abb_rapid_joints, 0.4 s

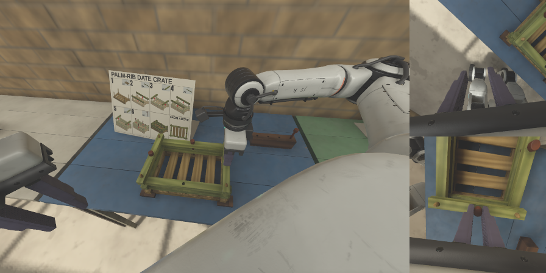R joints 89 62 -87 134 -89 92 18, 323 -225 936, 0 0 -100, 82 -57 0, 16. L joints 108 49 -87 128 -70 96 -84, 327 169 1038, 0 -1 -100, 26 -97 1, 42. Torso joints 365. Base. Camera 138 -37 1332, 59 -32 -75, -48 -88 0
T_ROB_R: MoveAbsJ [88.5,61.8,-87.2,134.3,-89.4,91.6,17.6], vmax, fine, tool0;
T_ROB_R: g_MoveTo 16.3;
T_ROB_L: MoveAbsJ [108.1,48.6,-86.6,127.6,-70.1,95.6,-84.5], vmax, fine, tool0;
T_ROB_L: g_MoveTo 42.3;
Set_torso [365.1];
Set_base [0.0,0.0,0.0];

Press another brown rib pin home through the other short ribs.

T_ROB_R: MoveAbsJ [86.5,61.8,-88.5,133.9,-92.2,90.0,17.3], vmax, fine, tool0;
T_ROB_R: g_MoveTo 0.3;
T_ROB_L: MoveAbsJ [108.0,48.3,-86.7,127.2,-70.1,95.7,-84.6], vmax, fine, tool0;
